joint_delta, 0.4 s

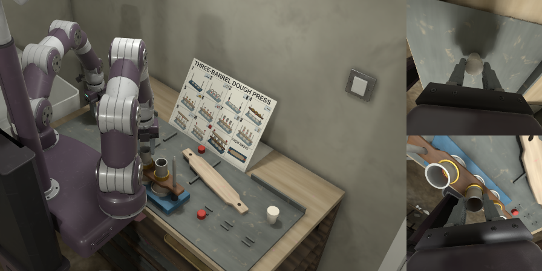R joints -34 17 32 107 1 24 167, 334 0 168, 0 0 -100, 73 -69 0, 40. L joints 27 47 30 73 0 30 -122, 460 388 65, 0 0 -100, 100 -9 0, 40. Torso joints 771. Base. Camera -467 -836 1226, 61 45 -65, 62 -78 4

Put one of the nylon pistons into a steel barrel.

R499501500500499501496515 L500501500499500500500497 B500500500
